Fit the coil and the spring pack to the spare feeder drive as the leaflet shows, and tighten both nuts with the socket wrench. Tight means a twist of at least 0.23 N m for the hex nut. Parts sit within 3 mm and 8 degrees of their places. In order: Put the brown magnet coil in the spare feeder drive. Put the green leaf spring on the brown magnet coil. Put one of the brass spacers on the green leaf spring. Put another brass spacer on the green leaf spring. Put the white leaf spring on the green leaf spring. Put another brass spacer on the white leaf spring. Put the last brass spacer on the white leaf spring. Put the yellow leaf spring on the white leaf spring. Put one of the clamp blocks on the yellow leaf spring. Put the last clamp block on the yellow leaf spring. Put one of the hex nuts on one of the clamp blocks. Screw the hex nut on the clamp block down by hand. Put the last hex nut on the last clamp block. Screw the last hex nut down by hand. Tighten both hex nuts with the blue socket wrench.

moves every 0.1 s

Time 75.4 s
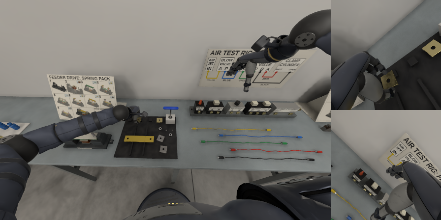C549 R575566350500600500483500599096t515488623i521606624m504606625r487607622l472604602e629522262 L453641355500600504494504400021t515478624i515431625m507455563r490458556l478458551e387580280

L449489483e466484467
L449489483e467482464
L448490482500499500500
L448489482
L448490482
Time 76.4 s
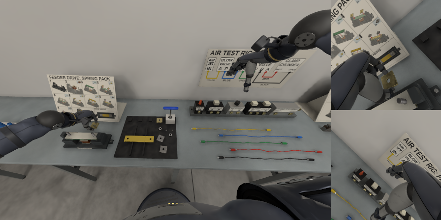C549 R575566350500600500483500599096t515488623i521606624m504606625r487607622l472604602e629522262 L397629337499600503496503400021t515478624i515431625m507455563r490458556l478458551e362564240

L448492482500499500500
L449492482
L451493483
L456494485
L471501491
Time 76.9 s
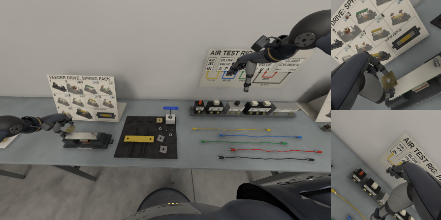C549 R575566350500600500483500599096t515488623i521606624m504606625r487607622l472604602e629522262 L371625328499600503497503400021t515478624i515431625m507455563r490458556l478458551e360558226

L487508496
L496508499
L500503500500499501500
hold
L500500499
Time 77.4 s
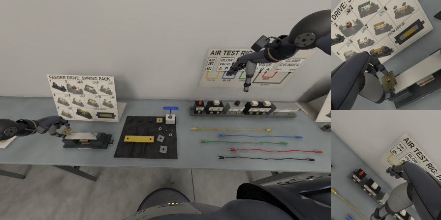C549 R575567350500600500483500599096t515488623i521606624m504606625r487607622l472604602e629522261 L367628327499600503498503400021t515478624i515431625m507455563r490458556l478458551e360558225

hold
hold
L500501500
L501502500500501499500
L501502500
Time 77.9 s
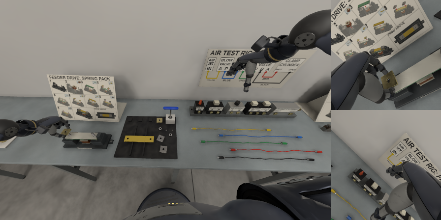C549 R575566350500600500483500599096t515488623i521606624m504606625r487607622l472604602e629522262 L367628327499600503497503400021t515478624i515431625m507455563r490458556l478458551e360558225

L500503500
L500503500
L500503500
hold
hold
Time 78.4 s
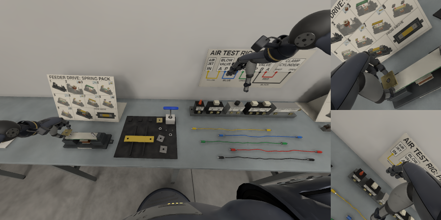C549 R575566350500600500483500599096t515488623i521606624m504606625r487607622l472604602e629522262 L367630327499600503497503400021t515478624i515431625m507455563r490458556l478458551e361558225

hold
L500504500
L500508500
L500511500
L501512500
L501511499
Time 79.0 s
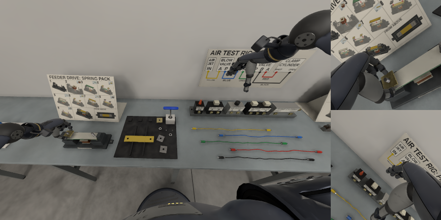C549 R575566350500600500483500599096t515488623i521606624m504606625r487607622l472604602e629522262 L367634327500600503497503400021t515479624i515431625m507455563r490458556l478458551e361560226

L500508499t500490498i501509498r500499500
Lt500497500i500503500
Lt500501500i500499500r500501500
L500500500t500502500i500498500r500501500
Lt500503500i500497500
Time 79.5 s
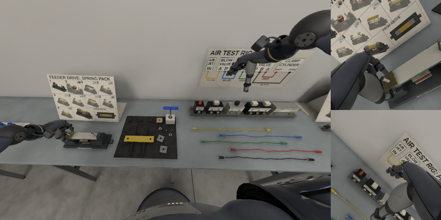C549 R575566350500600500483500599096t515488623i521606624m504606625r487607622l472604602e629522262 L367636327499600503497503400024t515481624i514428625m507455563r490458556l478458551e361560227

Lt500504500i500496500
Lt500507500i500493500m500501505r500500503l500502504
Lt500504500m500501506r500501504l500501503
Li501496500m500500506r500501508l501502506
Lm500500506l500500503
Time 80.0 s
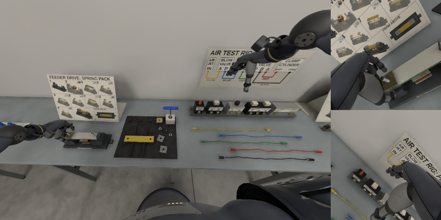C549 R575566350500600500483500599096t515488623i521606624m504606625r487607622l472604602e629522262 L367636327499600503497503400033t515486624i515421626m507455569r490460562l479460556e361560227

Lm500501505l500500503
Lr500500502l500500502
Lm500500502
Lr500500501
Ll500501501
L500499500
L500493500
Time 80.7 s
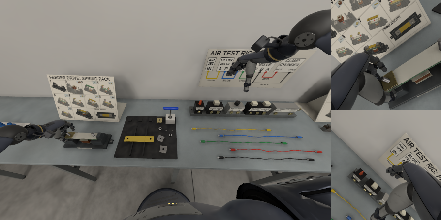C549 R575566350500600500483500599096t515488623i521606624m504606625r487607622l472604602e629522262 L367636327499600503497503400032t515486624i515421626m507456574r490460566l478461559e361560227

L501487501
L510484503
L521484505e499495503
L534486510
L544489513500499500500
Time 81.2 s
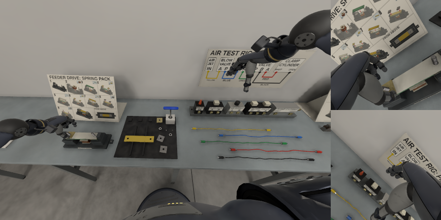C549 R575566350500600500483500599096t515488623i521606624m504606625r487607622l472604602e629522262 L376629329499600503497503400032t515486624i515421626m507456574r490460566l478461559e361559228

L549493514
L550493514
L550494514
L550497514
L550502514e508508535
